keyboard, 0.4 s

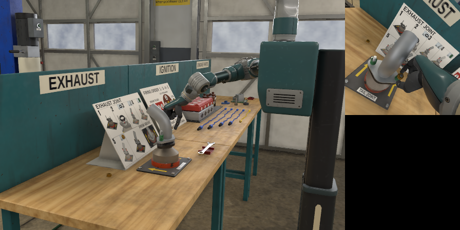R 0 326 1355, -5 100 -8, -96 -3 28, 12, tips 15 27 125, 16 66 125, 6 44 67, -10 42 59, -22 41 53. Base. Camera 491, 0 20 98, 100 -2 0

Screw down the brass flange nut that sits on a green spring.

> a1 w1 q2 thumb -1 0 0 middle 0 1 3 ring 0 0 2 little 0 0 2
